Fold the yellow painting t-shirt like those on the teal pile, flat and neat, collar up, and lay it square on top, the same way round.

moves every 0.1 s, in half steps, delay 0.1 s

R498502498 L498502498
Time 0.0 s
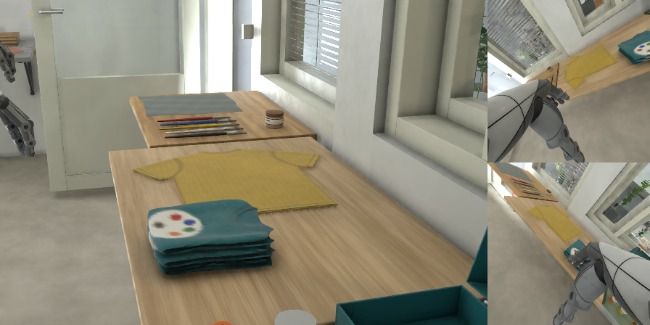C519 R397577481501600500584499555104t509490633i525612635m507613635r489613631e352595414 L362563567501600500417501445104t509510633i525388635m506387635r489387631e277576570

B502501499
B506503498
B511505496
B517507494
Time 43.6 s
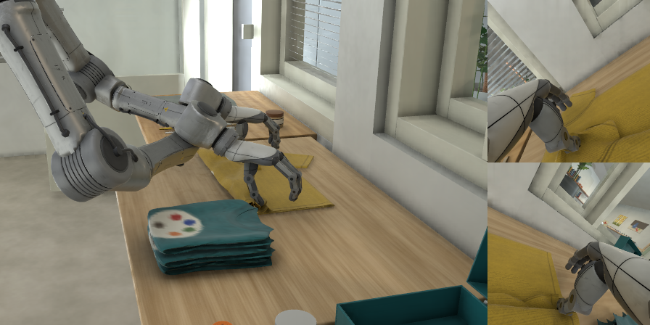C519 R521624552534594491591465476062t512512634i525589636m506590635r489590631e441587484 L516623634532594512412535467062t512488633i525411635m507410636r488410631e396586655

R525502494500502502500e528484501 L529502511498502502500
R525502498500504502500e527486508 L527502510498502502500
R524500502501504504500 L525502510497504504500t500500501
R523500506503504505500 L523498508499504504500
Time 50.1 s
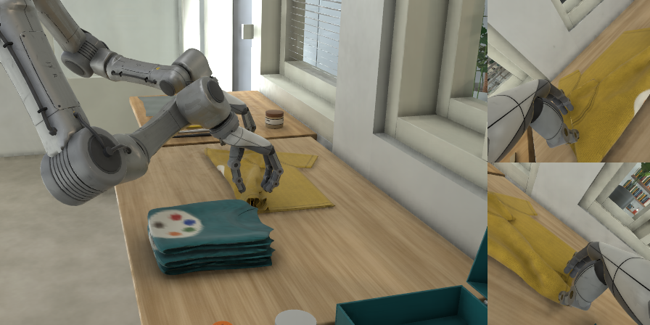C519 R506619558504600501596496527037t514524634i525577635m506578635r489578631e439584473 L496621644504600500400504501039t514477634i525422636m507421635r489421631e388573679

R481510507500500502500e512494502 L500520502500508500500
R483512505500500502500 L500520502500508500500
R489514502500500502500 L500520502500508500500
R491514503500500502500 L500518502500506500500
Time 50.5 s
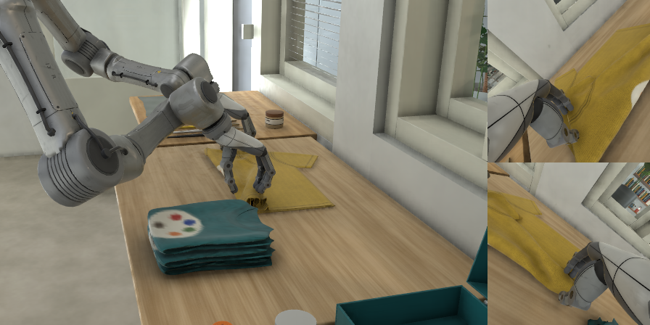C519 R502621559503600501596497527037t514524634i525577635m506578635r489578631e438585473 L496625644504600500400504507039t514477634i525422636m507421635r489421631e388573680

R493514503 L500514502500506500500
R496512501500500502500 L498510502
hold
hold
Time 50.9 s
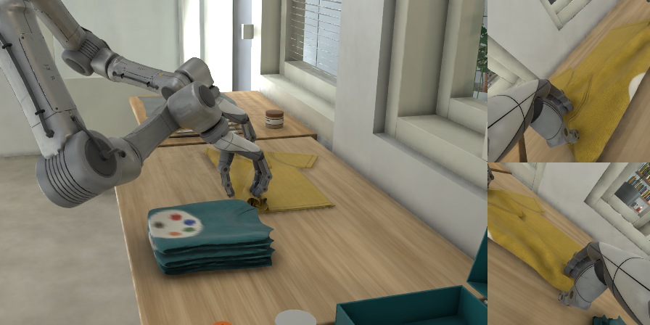C519 R501623560501600500596499527037t514524634i525577635m506578635r489578631e438585473 L496627645504600500401504510039t514477634i525422636m507421635r489421631e388573680

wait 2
Lt500498500i500503500m500501501r500502500
Lt501495500i500506500m500504500r500505500
Lm500505500r500505500
Lt501495500i500506500m500505500r500505500
Lt501496500i500506500m500505500r500505500
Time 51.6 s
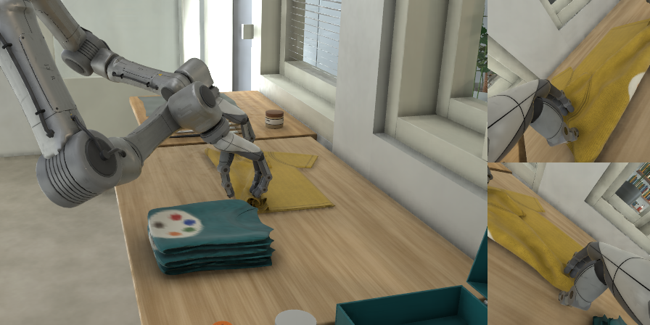C519 R501623560501600500596499527037t514524634i525577635m506578635r489578631e438585473 L496627645504600500401504510031t515473634i525426636m507425635r489425631e388573680

Lt501496500i500506500m500505500r500505500
Lt501496500i500506500m500505500r500505500
Lt501496500i500506500m500505500r500505500
Lt501496500i500506500m500505500r500505500
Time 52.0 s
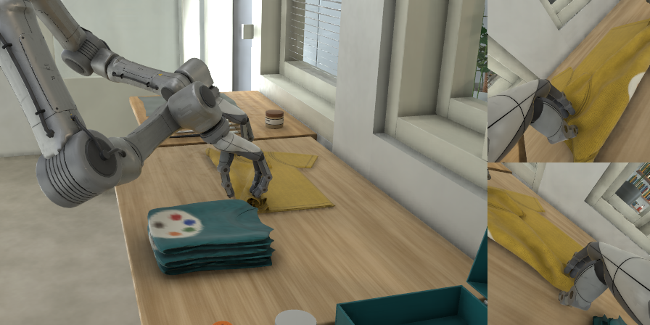C519 R501623560501600500596499527037t514524634i525577635m506578635r489578631e438585473 L496627645504600500401504510019t516468634i525434636m507431635r489432632e388573680

Lt501496500i500507500m500505500r500506500
Lt501496500i500507499m500505500r500506500
Lt501496500i500507499m500505500r500506500
Lt501496500i500507499m500505500r500506500
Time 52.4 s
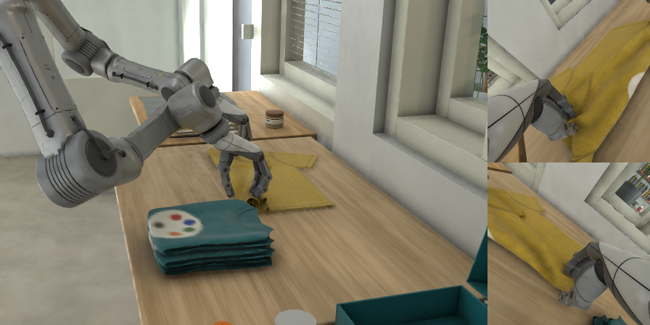C519 R501623560501600500596499527037t514524634i525577635m506578635r489578631e438585473 L496627645504600500401504510009t516464634i525441636m507437636r489438632e388573680

Lt501496500m500506500r500506500
Lt501495500i500504499m500506500r500506500
Lt501494500m500506500r500505500
Lt501493499m500507499
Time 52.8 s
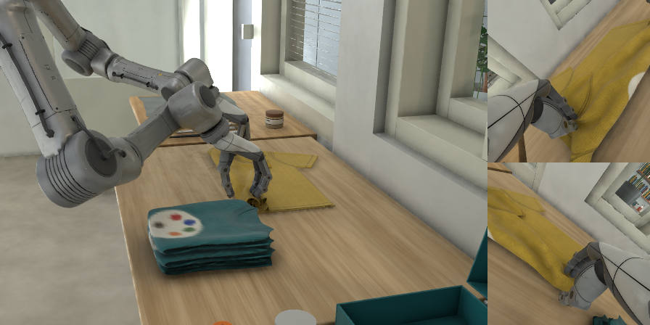C519 R501623560501600500596499527037t514524634i525577635m506578635r489578631e438585473 L496627645504600500401504510001t517461635i525446636m507443636r489445632e388573680

Lt501495499i499502500m500503499
Lt501490497i498505498m499504497
Lt502486495i498508497m499505497
Lt502485495
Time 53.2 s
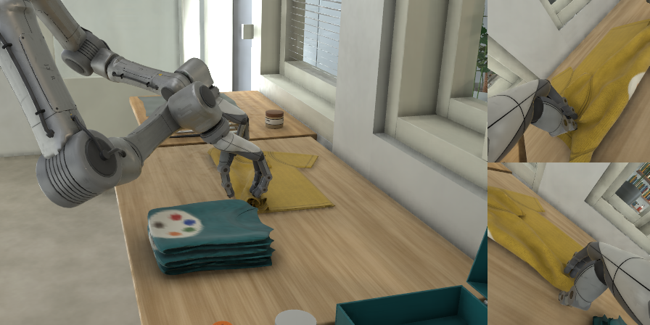C519 R501623560501600500596499527037t514524634i525577635m506578635r489578631e438585473 L496627645504600500401504510000t516461636i525447635m507445636r489448632e388573680

Lt502484495
Lt502484495i498506498
Lt502484495
Lt502481494i497508497m500505498
R498502498 L500498498t503475491i496512495m500507496
R496504497 L500494498t503475491
R494504497 L498490500t503475491
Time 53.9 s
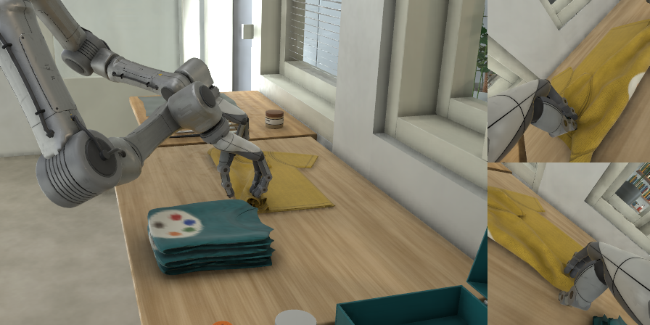C519 R501623559501600500596499527037t514524634i525577635m506578635r489578631e438585473 L496626645504600500401504510000t517460635i525447635m507446636r489448632e388572680

R492504499 L496486499t503475491
R490504498 L494486499t503475491
R488504498 L492486499t503475491
R488504496 L488486498t503475491
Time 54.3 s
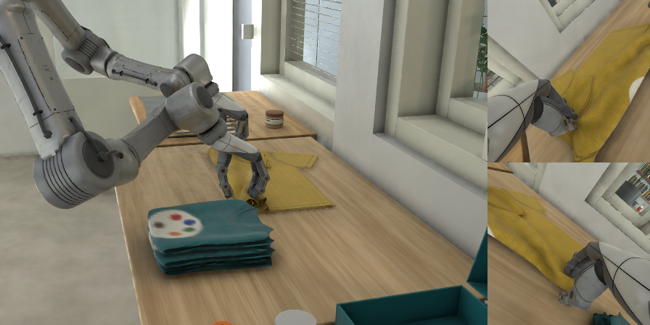C519 R499624559501600500596499527037t514524634i525577635m506578635r489578631e437586473 L495624645504600500401504510000t517460635i525446636m508446636r489448632e387572681

R488502496 L486486498t503475491
R488502496 L484488497t503475491
R488504496 L484490497t503475491
R488506496 L483492495t503475490
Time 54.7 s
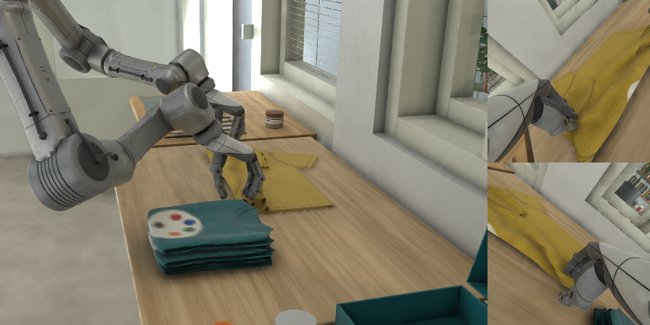C519 R496624558501600500596499527037t514524634i525577635m506578635r489578631e434586472 L492620644504600500401504510000t517460635i525446636m508446636r489448632e384571683

R490506496 L481494495t503475490
R490506496 L480498497t503475490
R492504499 L482498497t503475490e497480520
R494504499 L485500495t503475490
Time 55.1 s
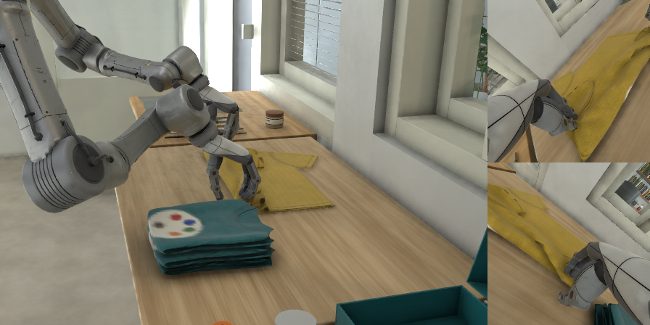C519 R494625558501600500596499527037t514524634i525577635m506578635r489578631e433587471 L488619643504600500401504510000t517460635i525446636m508446636r489448632e381570685

R496504497 L488500496t503475490
Lt503475490
Lt503475491
L500502500t503475491
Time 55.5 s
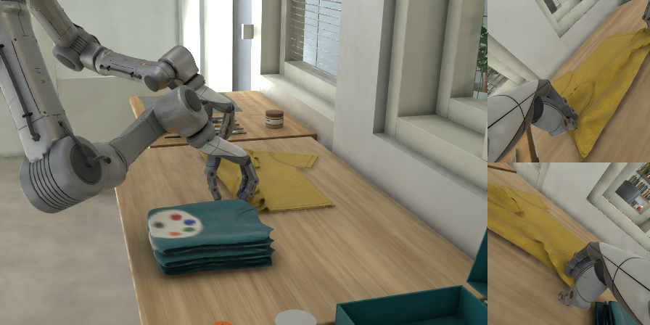C519 R494625557501600500596499527037t514524634i525577635m506578635r489578631e432587471 L486619643504600500401504510000t517460635i525446636m508446636r489448632e380570685

Lt503475490
Lt503475490
Lt503475490
Lt503475490
Lt503475490
Lt503475490
Lt503475491
Lt503475491
Lt503475490
Lt503475490
Lt503475490
Lt503475490
Lt503475490
Lt503475490
Lt503475491
Lt503475491
Lt503475490
Lt503475490
Lt503475490
Lt503475490
Lt503475490
Lt503475490
Lt503475491
Lt503475491
Lt503475490
Lt503475490
Lt503475490
Lt503475490
Lt503475490
Lt503475490
Lt503475491
Lt503475491
Lt503475490
Lt503475490
Lt503475490
Lt503475490
Lt503475490
Lt503475490
Lt503475491
Lt503475491
Lt503475490
Lt503475490
Lt503475490
Lt503475490
Lt503475490
Lt503475490
Lt503475491
Lt503475491
Lt503475490
Lt503475490
R498502500 L498500500t503475490
R496502499 L494500499t503475490
R494502499 L490498498t503475490
R494504497 L487498496500498498500t503475490
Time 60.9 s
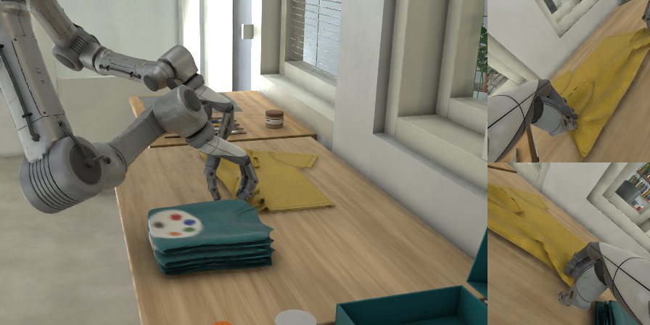C519 R493625557501600500596499527037t514524634i525577635m506578635r489578631e432587471 L485618643504600500401504510000t517460635i525446636m508446636r489448632e380570685

R493504495 L487498496t503475491
R491504494 L484498497500496498500t503475491
R490504496 L482498497t503475490
R492504497 L481500495500498498500t503475490
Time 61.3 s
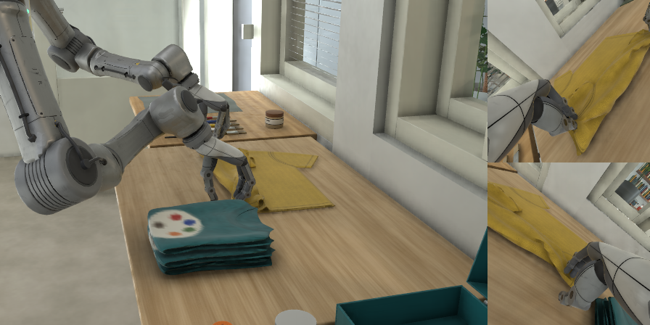C519 R492625557501600500596499527037t514524634i525578635m506578635r489578631e431587470 L482617642505600500400505508000t517460635i525446636m508446636r489448632e377571685

R490504496 L481500495500496498500t503475490
R488504496 L479500494t503475490
R487504494 L479502494498496500500t503475490
R487504494 L479502494498496498500t503475490
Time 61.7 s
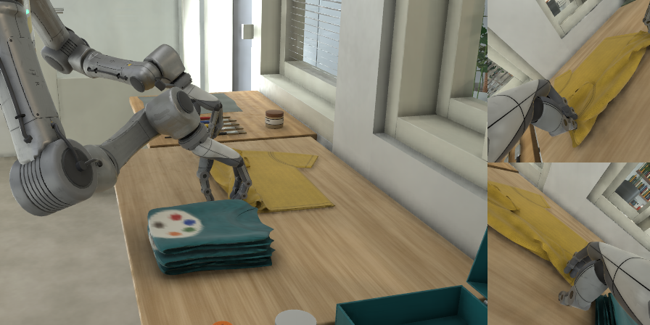C519 R489626556501600500596499527037t514524634i525578635m506578635r489578631e429588468 L477617641506600500400506506000t517460635i525446636m508446636r489448632e371572685

R488504496 L479504494500496498500t503475490
R488504496 L478504496500496498500t503475491
R488506496 L478506496t503475491
R488506496e509496495 L478506496500496498500t503475490
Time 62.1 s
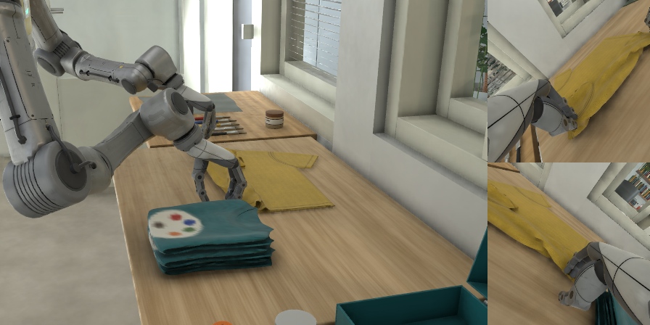C519 R487626555501600500596499527037t514524634i525577635m506578635r489578631e427588467 L473617640508600500400508503000t517460635i525446636m508446636r489448632e366574683

R488506496e511494496 L479510494500496498500t503475490
R488504496 L481510495500496498500t503475490
R490504496 L481510495t503475490
R491504494 L483510495500498498500t503475490
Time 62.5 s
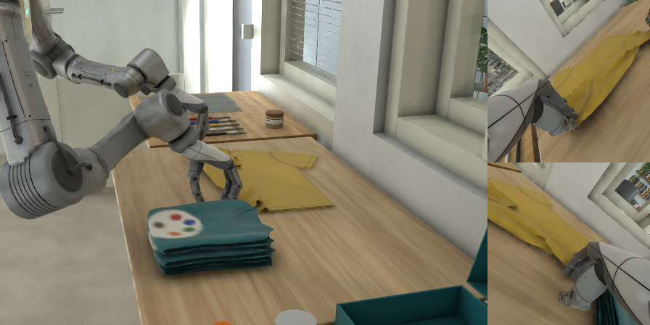C519 R484627554501600500596499527037t514524634i525577635m506578635r489578631e426588466 L468619639509600500400509500000t517460635i525446636m508446636r489448632e361576682

R493502495 L485510495500498498500t503475490
R494504497 L487510496t503475490
R494504497 L488508496500498500500t503475491
R494504497 L488508496t503475491
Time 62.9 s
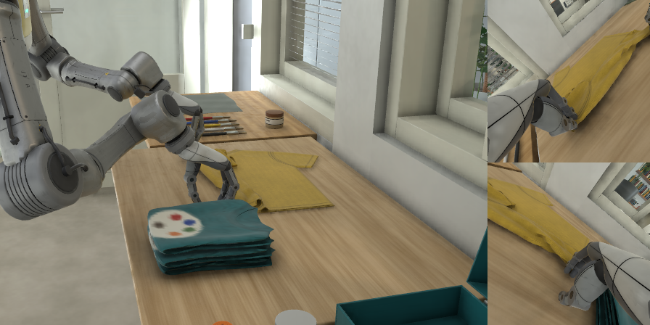C519 R483627553501600500596499527037t514524634i525577635m506578635r489578631e424588465 L466620639509600500400509499000t517460635i525446636m508446636r489448632e358577680

L492508497500498498500t503475491
R498502500 Lt503475490
L500502500t503475490
Lt503475490
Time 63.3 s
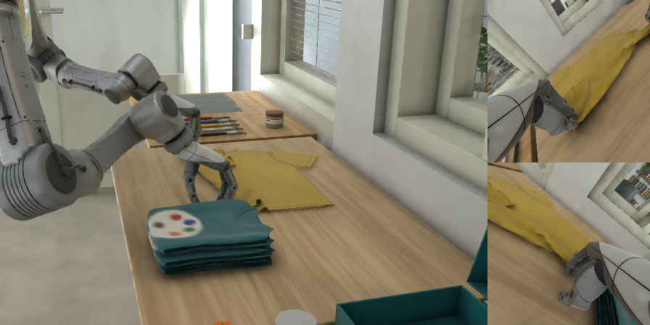C519 R482627553501600500596499527037t514524634i525577635m506578635r489578631e424588465 L465621638510599500401510498000t517460635i525446636m508446636r489448632e356578679

Lt503475490
Lt503475490
R500500500t500502500i500497500m500496500r500496500 Lt503475490
R500492500t500502500i500499500m500499500 Lt503475490
R504486501t501508498i500496499m500498499 Lt503475490
R508482501t500501500i500498500m500498500 Lt503475490
R512478504500500502500t500502500m500498500 Lt503475490
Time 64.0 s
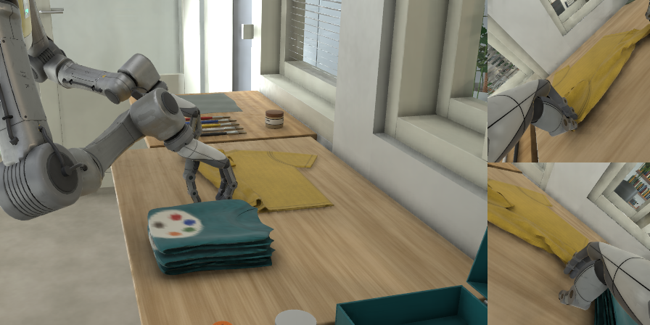C519 R483624553501600500596499527030t515529633i525575635m506575635r489574631e425588466 L465621638510599500401510498000t517460635i525446636m508446636r489448632e357577679

R517476505t500507499i500496499m500497499 Lt503475490
R521478506t500500501i500499500m500499500 Lt503475490
R523480508500502502500t500503500i500498500m500498500 Lt503475491
R529482509t499495501i500502501m500501501 Lt503475491
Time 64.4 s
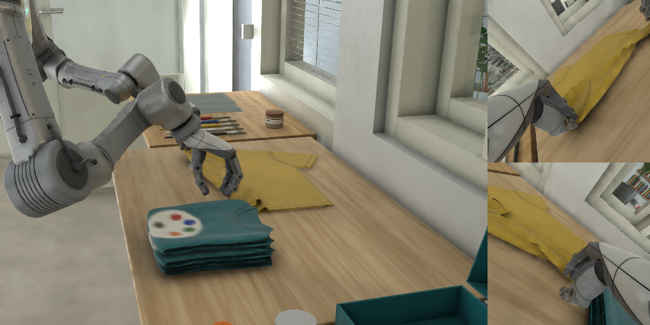C519 R486620554500600500596500527023t516532633i525572634m506573634r489574631e429587467 L465621638510599500401510498000t517460635i525446636m508446636r489448632e357577679

R535486510500500502500e552484517 Lt503475490
R540492513 Lt503475490
R544498513500500502500 Lt503475490
R548502516500500502500 Lt503475490
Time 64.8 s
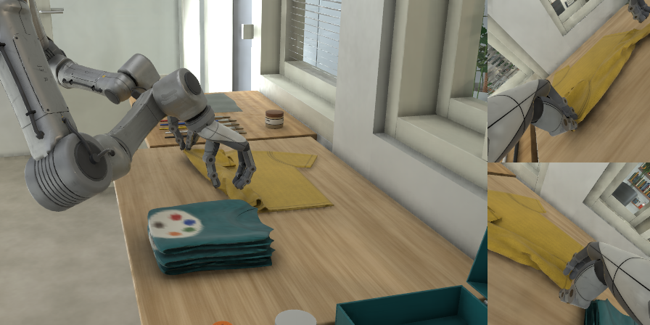C519 R495617557498600500596502527029t515528634i525573635m506573635r489574631e438585472 L465621638510599500401510498000t517460635i525446636m508446636r489448632e357578679

R550504514 Lt503475490
R549506512500500500500 Lt503475490
R545510511 Lt503475490
R539510510500500500500 Lt503475490
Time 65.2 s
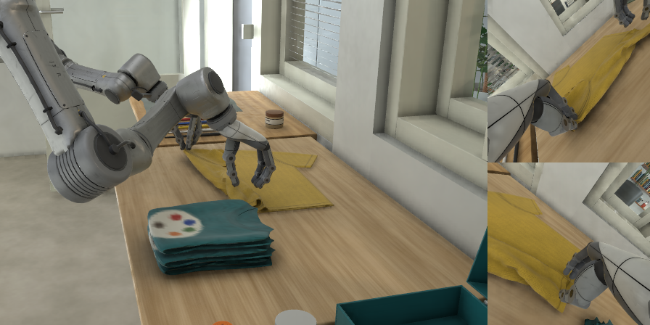C519 R505617560497600499596504527029t515528634i525573635m506573635r489574631e444583477 L465621638510599500401510498000t517460635i525446636m508446636r489448632e356578679

R531510509 Lt503475490
R519508505 Lt503475491
R508506501 Lt503475491
Lt503475490
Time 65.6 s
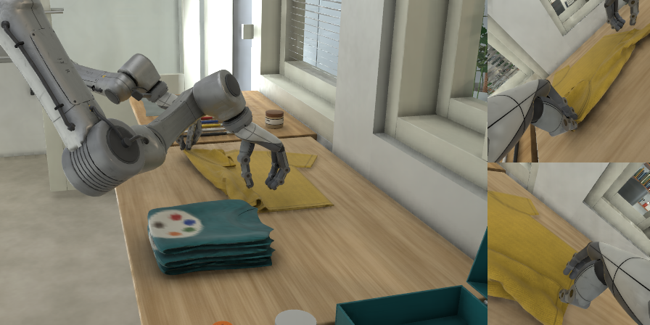C519 R511619562496600499596504527029t515528634i525573635m506573635r489574631e447583479 L465621639510599500401510498000t517460635i525446636m508446636r489448632e356578679

Lt503475490
Lt503475490
Lt503475490
R498504500 Lt503475490
R496508501 Lt503475490
R496512501500500498500 Lt503475490
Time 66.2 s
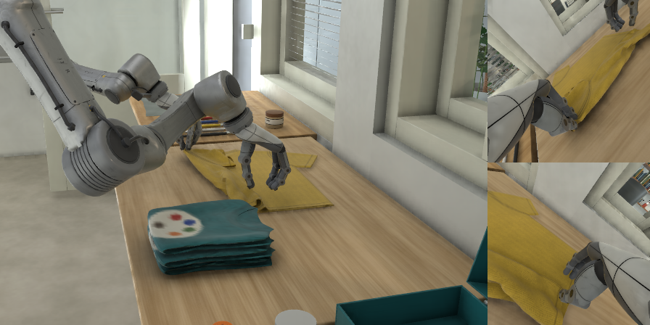C519 R511619562497600499596504527029t515528634i525573635m506573635r489574631e446583479 L465621638510599500401510498000t517460635i525446636m508446636r489448632e356578679

R494518501e507494497 Lt503475490
R492522501501500496500e505496497 Lt503475490
R491522503 Lt503475491
R491522503503502496500 Lt503475491
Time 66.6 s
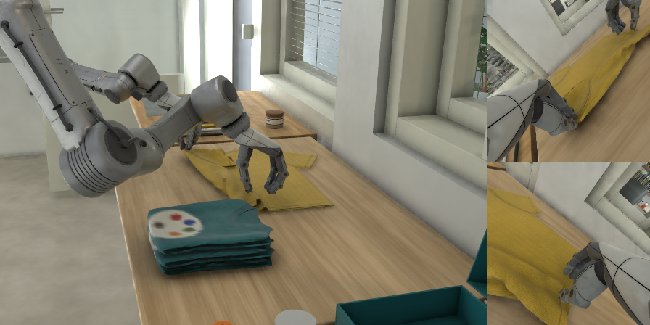C519 R510623563499600499596502527029t515528634i525573635m506573635r489574631e444584479 L465621638510599500401510498000t517460635i525446636m508446636r489448632e356578679

R493520503503502496500 Lt503475490
R493518503501500496500 Lt503475490
R495516503 Lt503475490
R498512502500500498500 Lt503475490
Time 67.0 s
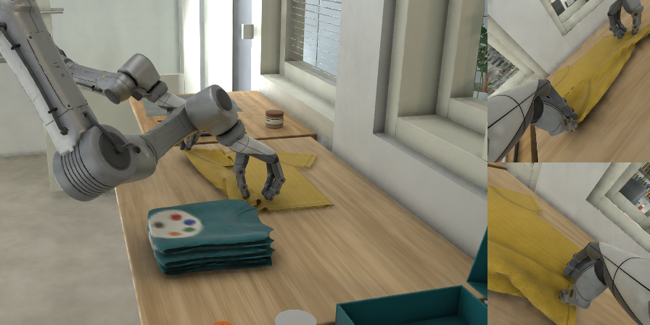C519 R508627563501600500596499527029t515528634i525573635m506573635r489574631e442585480 L465621638510599500401510498000t517460635i525446636m508446636r489448632e356578679

R498506500 Lt503475490
Lt503475490
Lt503475490
Rm500499500 Lt503475490
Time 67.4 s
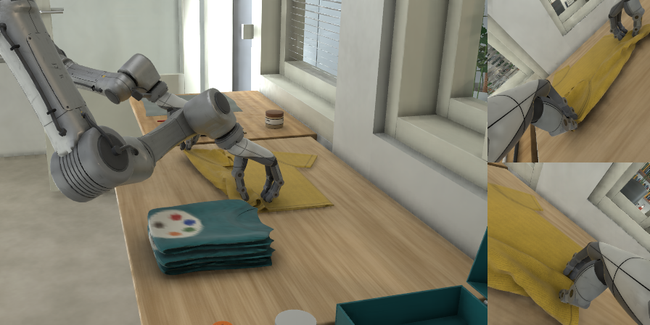C519 R508627564501600500596499527029t515528634i525573635m506573635r489574631e442586480 L465621638510599500401510498000t517460635i525446636m508446636r489448632e356578679

Rt501504500i500496500m500496500r500496500 Lt503475490
R498502498t501505500i500495500m500495500r500495500 Lt503475491
R496502497i500495500m500495500r500495500 Lt503475491
R496502497t501504500i500495500m500495500r500495500 Lt503475490
R496502497i500495500m500495500r500495500 Lt503475490
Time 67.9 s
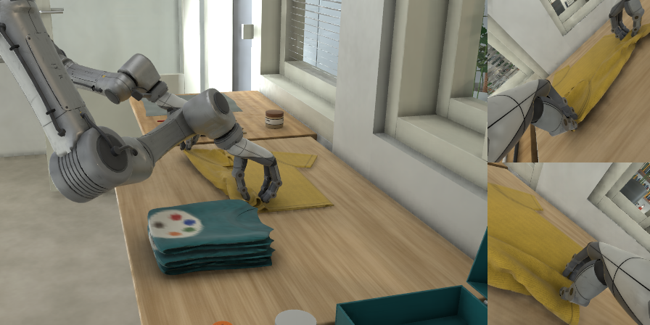C519 R508627563501600500596499527019t516533634i525568635m506568635r489569631e441586479 L465621638510599500401510498000t517460635i525446636m508446636r489448632e356578679

Rt500503500i500495500m500495500r500495500 Lt503475490
R498500500t501503500i500495500m500495500r500495500 Lt503475490
R498500500t501504500i500495500m500494500r500495500 Lt503475490
R498502500i500494500m500494500r500495500 Lt503475490
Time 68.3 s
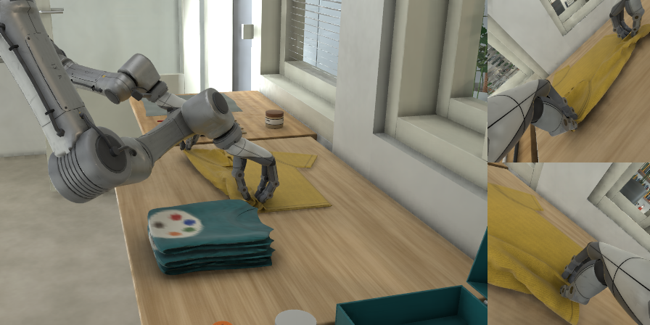C519 R507627563501600500596499527010t516536634i525562636m506562636r489563632e441586479 L465621638510599500401510498000t517460635i525446636m508446636r489448632e356578679

Rt501504501i500494500m500494500r500495500 Lt503475490
R496502497i500494500m500494500r500495500 Lt503475490
R496502497t501504500i500494499m500494499r500494500 Lt503475490
R496502497t501506499i500494498m500494499r500494500 Lt503475491
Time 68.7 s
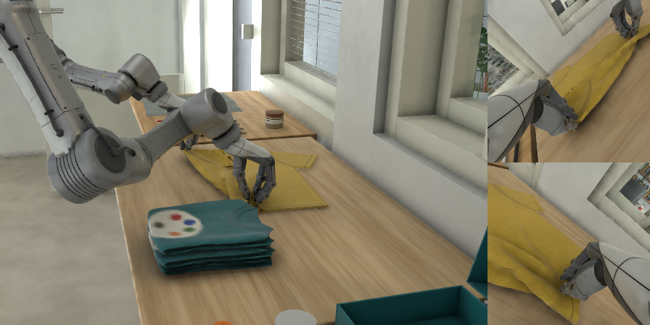C519 R507627563501600500596499527001t517539635i525556636m506556636r489557632e441586479 L465621639510599500401510498000t517460635i525446636m508446636r489448632e356578679

Rt501508500 Lt503475491
R498502500t501506498i499497499m500497498 Lt503475490
Rt501511496i498495498m500495497 Lt503475490
Rt502515495i497491497m499493497 Lt503475490
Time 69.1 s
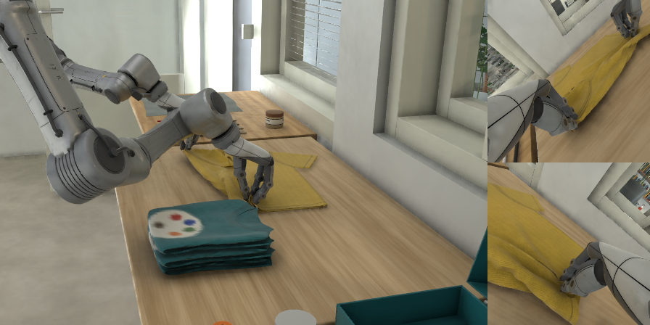C519 R506627563501600500596499527000t517540635i525554636m507554636r489552632e440586479 L465621638510599500401510498000t517460635i525446636m508446636r489448632e356578679

Rt502515496 Lt503475490
Rt502516496 Lt503475490
Rt502516495 Lt503475490
Rt502516495 Lt503475490
R498500498t503521492i497489495m500493496 Lt503475490
R496494497t503525491i497487495m500492496 Lt503475490
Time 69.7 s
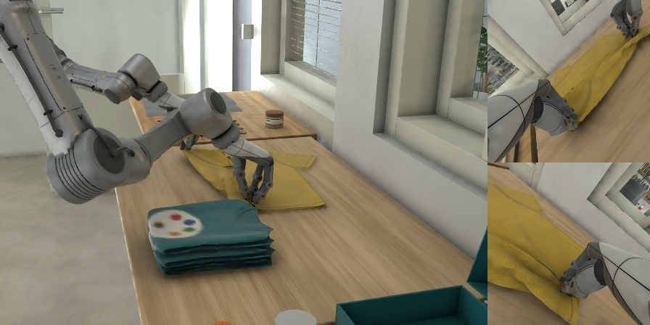C519 R506627563501600500596499527000t517540636i525553635m506553637r489552632e440586479 L465621638510599500401510498000t517460635i525446636m508446636r489448632e356578679

R495490495502500498500t503525490 Lt503475491
R493486495t503525490 Lt503475491
R491482494501500496500t503525490 Lt503475490
R491480494t503525491 Lt503475490
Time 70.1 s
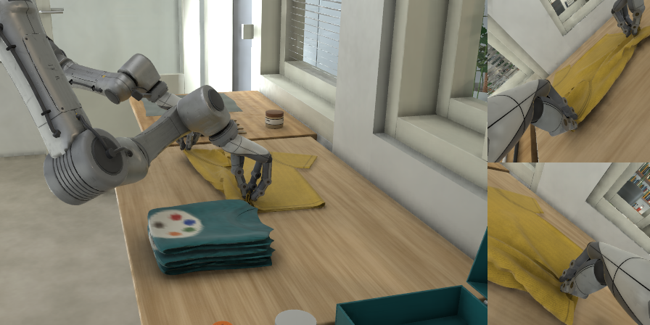C519 R505625562502600501596498527000t517540635i527552635m507553637r489552632e440586477 L465621638510599500401510498000t517460635i525446636m508446636r489448632e356578679

R491482492500500498500t503525491 Lt503475490
R491480492500500498500t503525491 Lt503475490
R491480492501502496500t503525490m499491495 Lt503475490
R493482495t503525490e514488490 Lt503475490
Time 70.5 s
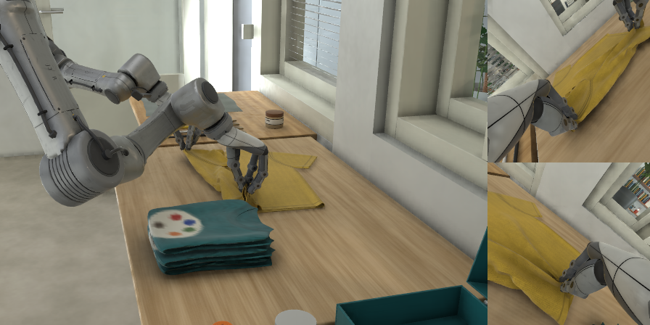C519 R503619561505600501596495527000t517540636i527552635m507553637r489552632e438586475 L465621638510599500401510498000t517460635i525446636m508446636r489448632e356578679

R493486495500500498500t503525490 Lt503475490
R493490495t503525490 Lt503475490
R495494495t503525491 Lt503475490
Rt503525491 Lt503475491
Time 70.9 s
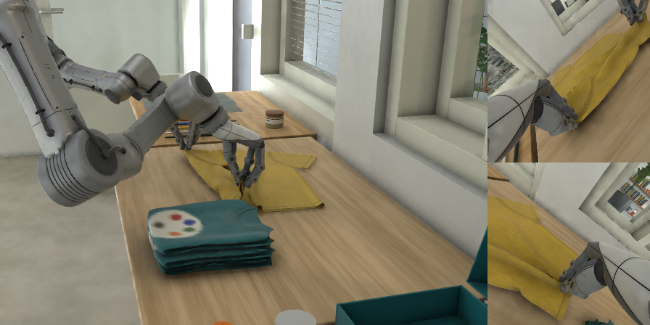C519 R502616560506600501596494527000t517540635i527552635m507553637r489552632e438585473 L465621638510599500401510498000t517460635i525446636m508446636r489448632e356577679

Rt503525491 Lt503475491
Rt503525490 Lt503475490
Rt503525490 Lt503475490
Rt503525490 Lt503475490
Rt502521492i496491496m499494496r500501500 Lt503475490
Rt501511496i498500499m500501497r500506500 Lt503475490
Rt500501499i500508501m500507499r500508500 Lt503475490
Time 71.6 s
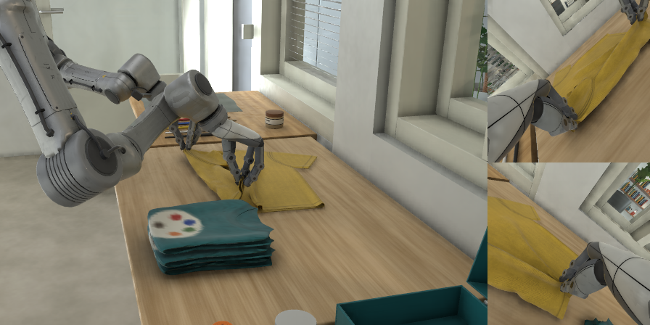C519 R502616560506600501596494527000t517541635i526554636m507554636r489553632e438585473 L465621638510599500401510498000t517460635i525446636m508446636r489448632e356577679

Rt500498499i500509500m500508499r500508500 Lt503475490
Rt499496500i498507499m500507500r500506500 Lt503475490
Rm500503500 Lt503475490
Rt500499500i499501500 Lt503475491
